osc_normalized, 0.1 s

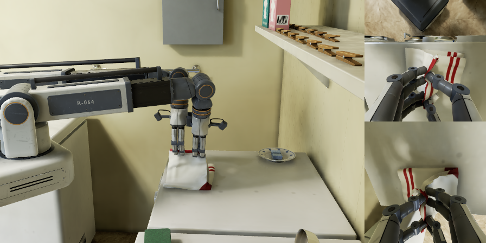R 545 -358 103, 15 21 -97, -73 -63 -25, 0, tips 0 -7 143, 12 8 145, -12 8 145. L 500 -309 106, -5 -6 -100, 74 66 -8, 0, tips 0 10 143, 12 -4 145, -12 -4 145. Camera -296 -1256 575, 62 73 -28, 76 -65 -1

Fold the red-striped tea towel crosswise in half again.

[0.037, 0.035, -0.017, 0.002, -0.003, 0.005, 1.00, 0.000, 0.000, 0.000, 0.000, 0.000, 0.000, 0.000, 0.000, 0.000, 0.035, 0.036, -0.022, 0.019, -0.016, 0.004, 0.99, 0.000, 0.000, 0.000, 0.000, 0.000, 0.000, 0.000, 0.000, 0.000]
